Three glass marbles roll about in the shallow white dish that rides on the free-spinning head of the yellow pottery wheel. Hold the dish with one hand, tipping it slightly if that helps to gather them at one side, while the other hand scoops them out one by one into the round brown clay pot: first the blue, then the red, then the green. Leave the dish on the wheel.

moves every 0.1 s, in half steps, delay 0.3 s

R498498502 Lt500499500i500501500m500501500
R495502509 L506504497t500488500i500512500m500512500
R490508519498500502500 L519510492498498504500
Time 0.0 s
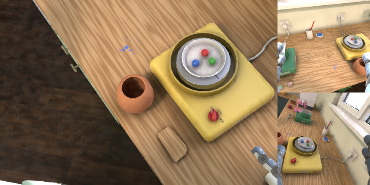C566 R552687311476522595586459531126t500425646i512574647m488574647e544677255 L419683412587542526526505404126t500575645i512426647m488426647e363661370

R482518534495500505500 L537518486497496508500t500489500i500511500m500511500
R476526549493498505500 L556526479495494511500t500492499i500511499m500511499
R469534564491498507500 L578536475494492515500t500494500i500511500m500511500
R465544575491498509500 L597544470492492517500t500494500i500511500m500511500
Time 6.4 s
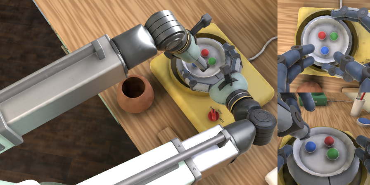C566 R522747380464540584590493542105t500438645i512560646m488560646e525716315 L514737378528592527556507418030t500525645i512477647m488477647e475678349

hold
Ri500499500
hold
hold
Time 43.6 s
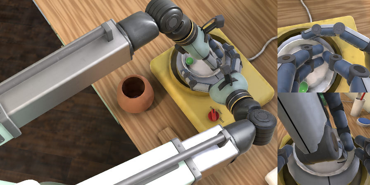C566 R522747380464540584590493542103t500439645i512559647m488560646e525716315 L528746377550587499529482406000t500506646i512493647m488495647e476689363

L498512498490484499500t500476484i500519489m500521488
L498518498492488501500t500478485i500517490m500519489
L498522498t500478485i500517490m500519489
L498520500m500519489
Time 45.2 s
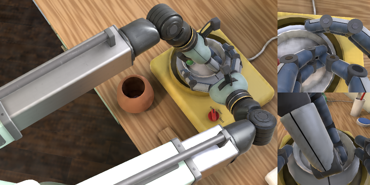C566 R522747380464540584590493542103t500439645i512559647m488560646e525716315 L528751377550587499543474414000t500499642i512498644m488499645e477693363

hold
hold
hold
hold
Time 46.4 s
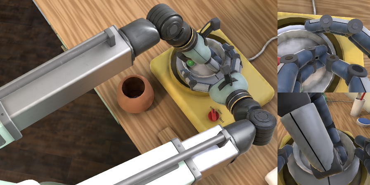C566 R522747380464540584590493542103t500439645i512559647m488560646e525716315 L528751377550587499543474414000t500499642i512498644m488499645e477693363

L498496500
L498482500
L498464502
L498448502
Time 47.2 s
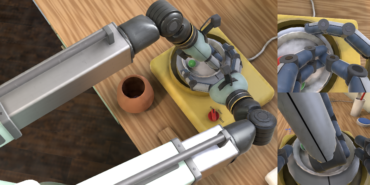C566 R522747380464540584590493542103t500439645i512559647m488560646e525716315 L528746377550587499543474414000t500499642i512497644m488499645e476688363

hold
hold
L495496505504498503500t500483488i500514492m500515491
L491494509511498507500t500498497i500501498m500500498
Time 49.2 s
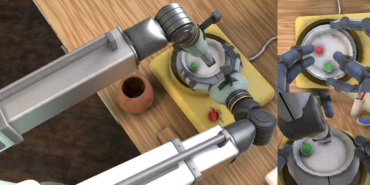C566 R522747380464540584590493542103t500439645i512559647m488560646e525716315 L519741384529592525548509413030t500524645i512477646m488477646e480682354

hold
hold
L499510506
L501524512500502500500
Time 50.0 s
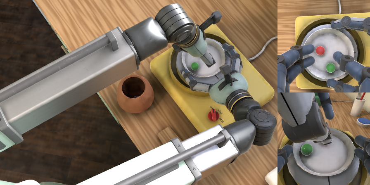C566 R522747380464540584590493542103t500439645i512559647m488560646e525716315 L519743385529592525548509412030t500524645i512477646m488477646e481685356

L503518506
hold
hold
hold
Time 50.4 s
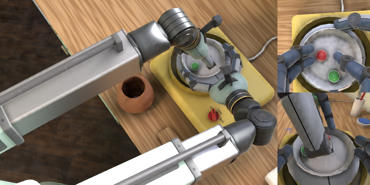C566 R522747380464540584590493542103t500439645i512559647m488560646e525716315 L521750386529592525547509412030t500524645i512477646m488477646e482690357

hold
Lt500488500i500511500m500511500
Lm500512500
Lt500489500i500511500
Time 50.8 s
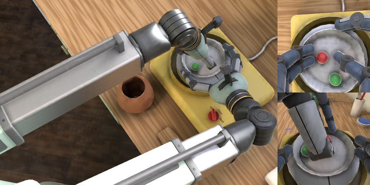C566 R522747380464540584590493542103t500439645i512559647m488560646e525716315 L521750387529592525547509412030t500524645i512477646m488477646e482690357

Lt500494497i500504498m500505498
Lt500485492i500509496m500513494
Lt500476486i500515492m500521490
Li500514493m500522489
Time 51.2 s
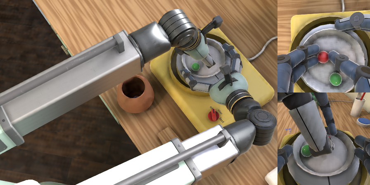C566 R522747380464540584590493542103t500439645i512559647m488560646e525716315 L521750387529592525547509412013t500515646i512487646m488484648e482690357

Li500510495m500525488
L498494500t500481490i500506498m500530486
L498484500m500531485
L496470500
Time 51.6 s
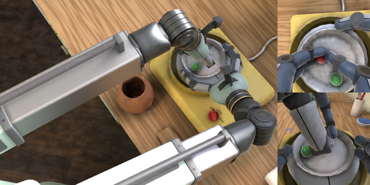C566 R522747380464540584590493542103t500439645i512559647m488560646e525716315 L521750387529592525547509412002t500509642i512500640m488481647e482690357

L494456501m500532485
L490450499
L488450497
L487462495
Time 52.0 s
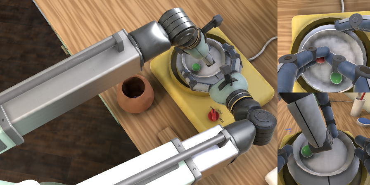C566 R522747380464540584590493542103t500439645i512559647m488560646e525716315 L520748387529592525547509412001t500509642i512501640m488481647e481687357

hold
L496488498
hold
hold
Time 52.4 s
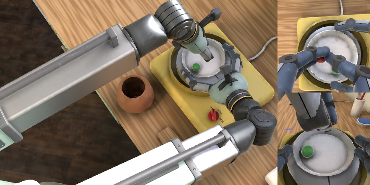C566 R522747380464540584590493542103t500439645i512559647m488560646e525716315 L519740386529592525547509412001t500509643i512501640m488481647e480681357

hold
L485498494500504496500
L468500486499508492500t500482491i500505498m500533484
L443500475499516488500
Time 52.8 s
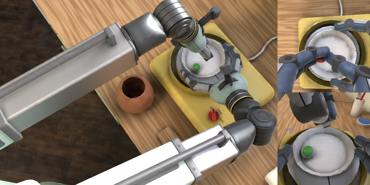C566 R522747380464540584590493542103t500439645i512559647m488560646e525716315 L519740386529592525547509412001t500509643i512501640m488481647e480681356

L422500469500522484500
L401502459499528478500
L385504451499532474500
L375504448499536472500t500482492i500503498m500531485
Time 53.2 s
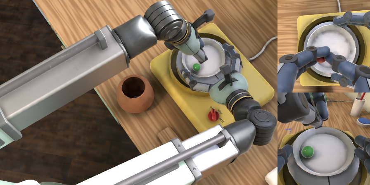C566 R522747380464540584590493542103t500439645i512559647m488560646e525716315 L513740383534591523542506410001t500510643i512502640m488482647e469682354

L375504448501536472500
L386512453501532474500t500483492i500502498m500530485
L402524457499528478500t500484492i500501499m500529486
L423540465498522482500t500485493m500527487
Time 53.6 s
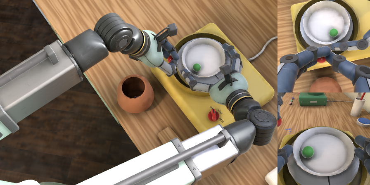C566 R522747380464540584590493542103t500439645i512559647m488560646e525716315 L496741375551585514525501403001t500510644i512502640m488482647e441686349

L441548475499516488500t500486494i500500501
L458546483499510492500t500487494i500499500
L471536489500506496500i500499500
L483522494t500487494i500499500m500525488
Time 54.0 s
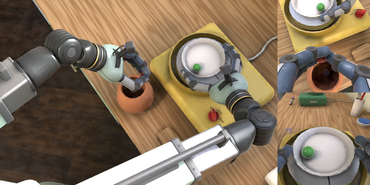C566 R522747380464540584590493542103t500439645i512559647m488560646e525716315 L480746367563577505509499400001t500511644i512502640m488482647e422693346

L492510497t500488495m500525489
hold
hold
hold
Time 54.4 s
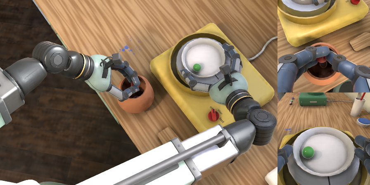C566 R522747380464540584590493542103t500439645i512559647m488560646e525716315 L476751366565576503507499400002t500511645i512500641m488483647e418698345

Lt500490495m500518492
Lt500496499m500506498
Lt500501500i500499500m500499500
Lt500503500i500497500m500497500
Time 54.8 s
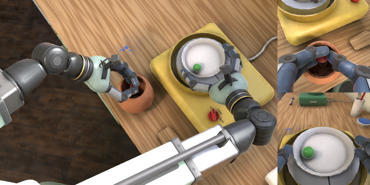C566 R522747380464540584590493542103t500439645i512559647m488560646e525716315 L476751366565576503507499400003t500512645i512500641m488484647e418698345

Lt500505500i500494501m500495500
Lt500510499i500485503m500492499
Lt500508500i500484505m500495500
Lt500505500i500486505m500500499
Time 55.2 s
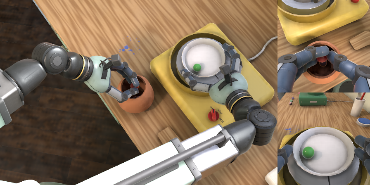C566 R522747380464540584590493542103t500439645i512559647m488560646e525716315 L476751366565576503507499400009t500515645i512498641m488480647e418698345

L500496500i500491503m500502500
L506484501500498500500i500495501
L515468504500494502500
L527446507499490506500i500498500m500501500
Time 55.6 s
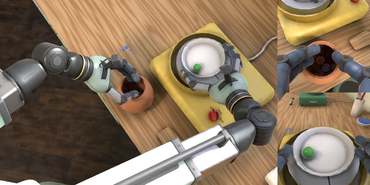C566 R522747380464540584590493542103t500439645i512559647m488560646e525716315 L476751366565576503507499400026t500523645i512483646m488476647e418698345

L542432511497484510500
L558434513494474515500
L570446516492468519500
L579468519492462521500
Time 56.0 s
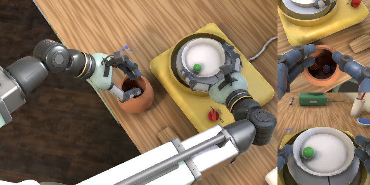C566 R522747380464540584590493542103t500439645i512559647m488560646e525716315 L479746366563577505510498401027t500523645i512479646m488478647e423691345

L583484520493460523500
L585494518493458523500
L582496514493458523500
L578498513493462523500
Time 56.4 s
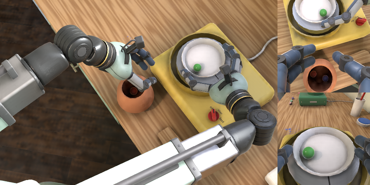C566 R522747380464540584590493542103t500439645i512559647m488560646e525716315 L490738369552584512528496404027t500523645i512479646m488478647e440683345

L570500514492466521500
L566502516494470517500
L562506515496474515500
L554508512495480511500
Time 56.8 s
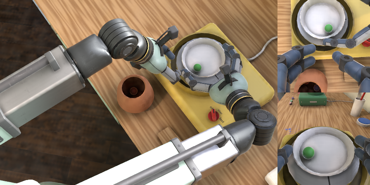C566 R522747380464540584590493542103t500439645i512559647m488560646e525716315 L503738372537591519550498413027t500523645i512479646m488478647e462680346

L541510509497486508500
L525506505498492504500
hold
hold
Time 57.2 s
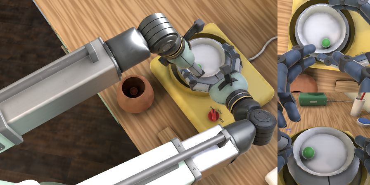C566 R522747380464540584590493542103t500439645i512559647m488560646e525716315 L512739374526594520562500421027t500523645i512479646m488478647e476680349

hold
L500512504
L503526506
L505540509
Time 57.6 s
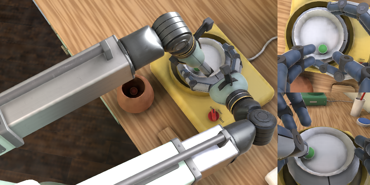C566 R522747380464540584590493542103t500439645i512559647m488560646e525716315 L515740374524595521564500423027t500523645i512479646m488478647e479680349

L505546509
L503540508
L501532506
hold
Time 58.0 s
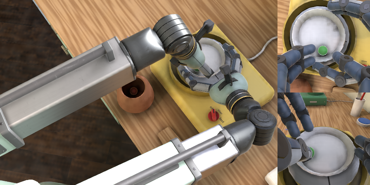C566 R522747380464540584590493542103t500439645i512559647m488560646e525716315 L515745375524595521564500423027t500523645i512479646m488478647e479685350

L500508502
hold
hold
hold
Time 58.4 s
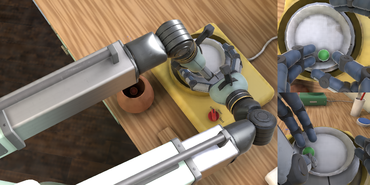C566 R522747380464540584590493542103t500439645i512559647m488560646e525716315 L516750376524595521564500423027t500522645i512479646m488479647e480688351

Lt500495500i500505500m500506500
L498498500t500496499i500502500m500503499
Lt500489496i500508498m500509497
Lt500485494i500511496m500512496
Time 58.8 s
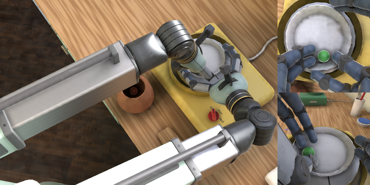C566 R522747380464540584590493542103t500439645i512559647m488560646e525716315 L516750376524595521564500423026t500522645i512479646m488479647e480689351

Lt500484494i500513496m500512496
Lt500488495m500512496
Lt500489496i500506498m500515495
L498498500t500488495i500505498m500518493
